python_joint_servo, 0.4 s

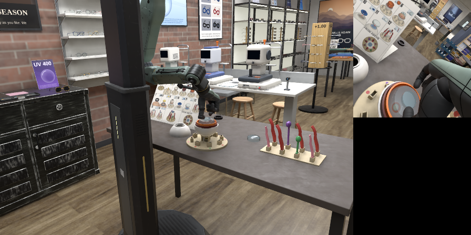R joints 71 -29 124 37 -95 -89, 245 -107 936, 0 0 -100, 93 36 0, 31, tips 22 22 130, 23 89 131, 8 53 80, -14 50 71. Torso joints 835. Base. Camera -512 -1084 1314, 49 82 -29, 85 -52 -4
arm.servo_j([1.245, -0.507, 2.160, 0.648, -1.660, -1.558])
arm.gripper.move(0.031)
arm.move_thumb(0.022, 0.022, 0.130)
arm.move_index(0.023, 0.089, 0.131)
arm.move_middle(0.008, 0.053, 0.080)
arm.move_ring(-0.014, 0.050, 0.071)
torso.move(0.835)
base.move(0.000, 0.000, 0.000)

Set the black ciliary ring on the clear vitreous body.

arm.servo_j([1.247, -0.505, 2.259, 0.656, -1.742, -1.497])
arm.gripper.move(0.029)
arm.move_thumb(0.022, 0.022, 0.129)
arm.move_index(0.022, 0.089, 0.130)
arm.move_middle(0.008, 0.052, 0.089)
arm.move_ring(-0.014, 0.049, 0.079)
base.move(0.000, 0.000, 0.001)
